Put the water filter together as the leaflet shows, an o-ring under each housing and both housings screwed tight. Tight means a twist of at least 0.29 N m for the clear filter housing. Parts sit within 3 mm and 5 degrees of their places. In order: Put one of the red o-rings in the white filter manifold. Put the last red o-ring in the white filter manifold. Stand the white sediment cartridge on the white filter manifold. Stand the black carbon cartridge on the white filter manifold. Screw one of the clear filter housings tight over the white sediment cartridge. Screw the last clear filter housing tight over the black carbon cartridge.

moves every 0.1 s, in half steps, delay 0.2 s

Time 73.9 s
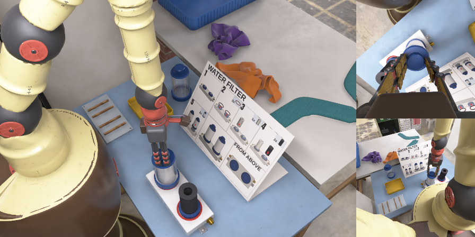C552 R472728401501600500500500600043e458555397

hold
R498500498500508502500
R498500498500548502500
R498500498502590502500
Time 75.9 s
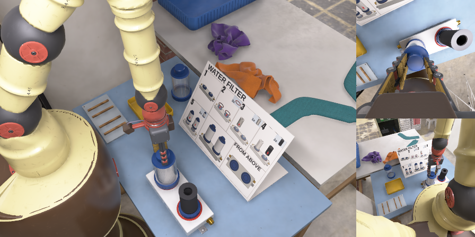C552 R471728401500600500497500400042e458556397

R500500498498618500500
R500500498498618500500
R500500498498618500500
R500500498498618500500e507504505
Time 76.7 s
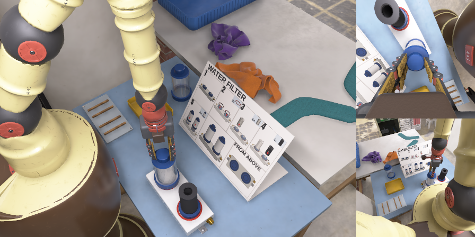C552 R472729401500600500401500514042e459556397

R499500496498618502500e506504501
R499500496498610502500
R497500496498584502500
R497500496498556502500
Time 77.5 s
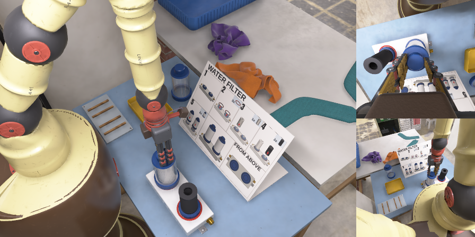C552 R472729401500600500458500591042e459556397

hold
hold
hold
hold
hold
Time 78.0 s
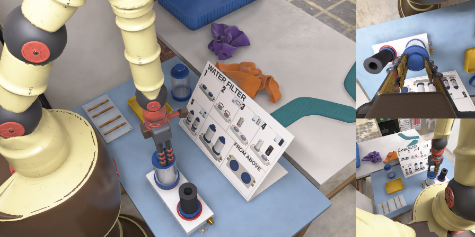C552 R472729401500600500458500591044e459556397

R500496498500500500500
hold
R497496496500474500500
R497498496500430500500
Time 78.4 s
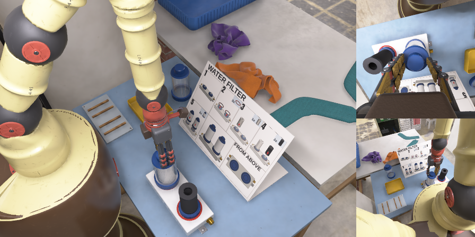C552 R472729401500600500458500591057e459556397

R500498498500396500500
R500498498500382500500
R498496498500380500500
R498498498500382500500
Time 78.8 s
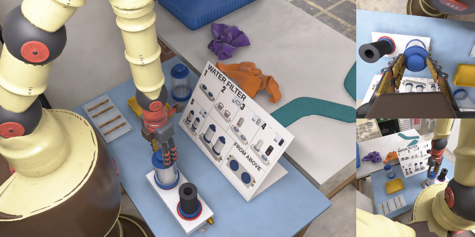C552 R472729401500600500413500550057e459556397

R498498498500384500500
R496500499500382502500
R495500497500382502500
R497500496500382502500e500504502
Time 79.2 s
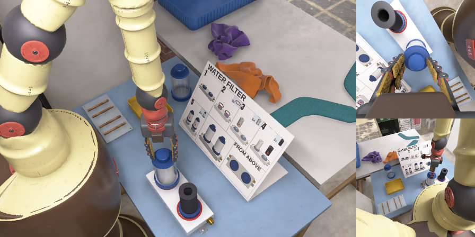C552 R472729401501600500402500479057e459556397

R497498496502382502500
R496498499502370502500
R498496498502354502500
R498498498500362502500
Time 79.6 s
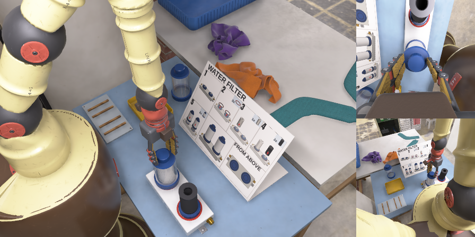C552 R472729401500600499440500420057e458556397

R500498498500376502500
R498498498502382502500
R498498498502380502500e502502502
R498498498502382502500
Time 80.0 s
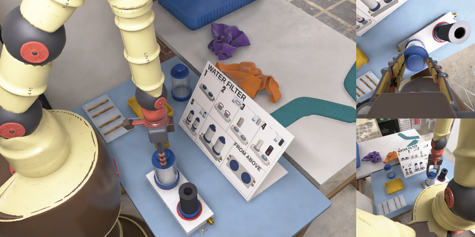C552 R472729401501600499530499405057e458556397

R500498498500368502500
R498498498500350502500
R498496498500356502500
R498496498502374502500
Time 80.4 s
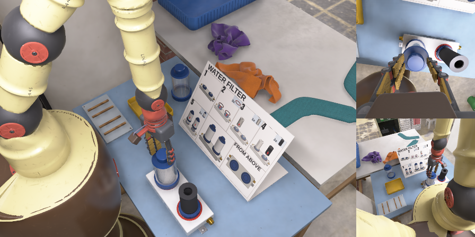C552 R472729401500600499594500465057e458556397

R500496498502382502500
R498498498502382502500
R500498498502380502500
R498498498502380502500
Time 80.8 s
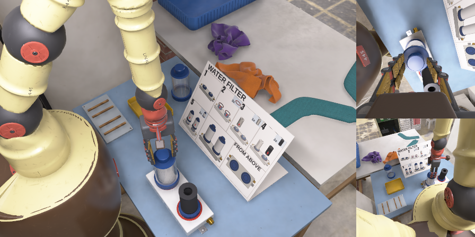C552 R472729401500600499592500540057e458556397

R500496498502382502500e502502502
R498496498500382502500
R498498498500394502500
R498498498500424502500
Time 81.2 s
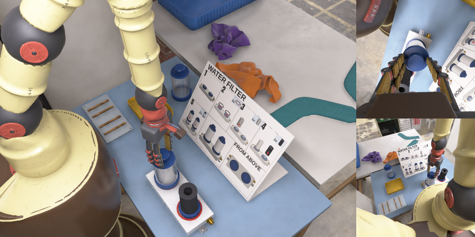C552 R472729401501600499542500591057e458556397

hold
R498498498
R498498498502500500476
R498498498
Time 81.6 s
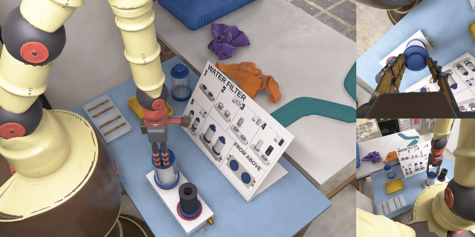C552 R472729401500600499500501600057e458556397

hold
hold
hold
hold
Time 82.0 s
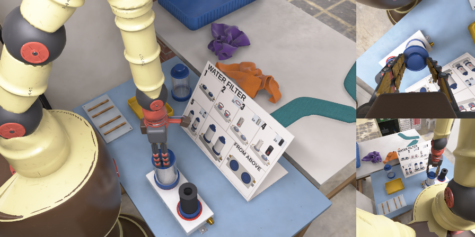C552 R472729401500600500500500600056e458556397

hold
hold
hold
hold
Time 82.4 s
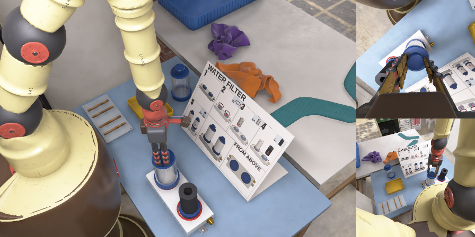C552 R472729401500600500500500600043e458556397

R498498498500522500500
R498498498500564500500
R498498498500596500500
R498498498500608500500
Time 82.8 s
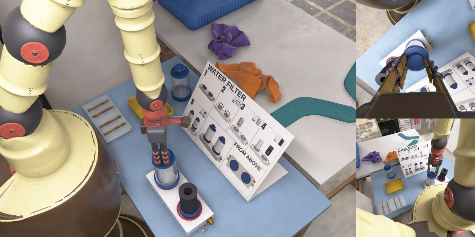C552 R472729401500600500519500598042e458556397

R498498498500608500500
R498498498500608500500
R498498498500608500500
R498498498500608500500
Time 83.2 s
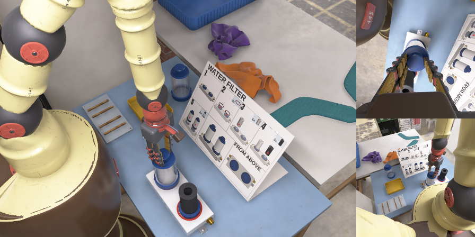C552 R472729401500600500575500566042e458556397

R498498498498608500500
R498498500498610500500
R498498500498610500500
R498498500498608500500
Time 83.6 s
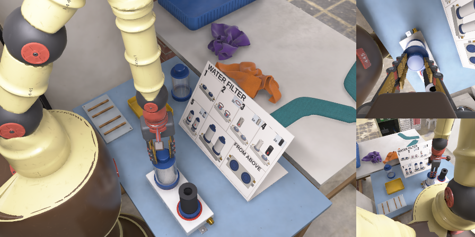C552 R472729401500600501600500496042e458556396

R498498500498606500500
R498498500498608500500
R500498500498608500500
R500498500498608500500
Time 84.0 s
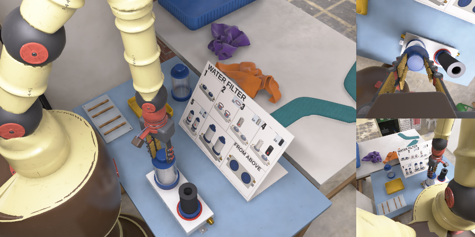C552 R471729401500600501562500422042e458556397

R500498500498608502500e504504501
R500498500498608502500
R500498500498620502500
R500498500498638502500
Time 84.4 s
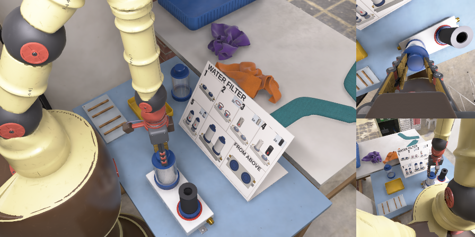C552 R471729401501600500503500400042e458556397

R500498498498636500500
R500498498498620498500
R500498498498598498500
R500498498498578498500
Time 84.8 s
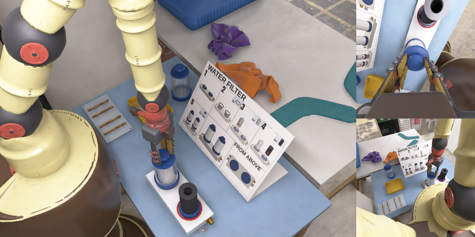C552 R471729401499600501424500435042e458556396

R500498498498564498500
R500498498498564498500
R500498498498552498500
hold
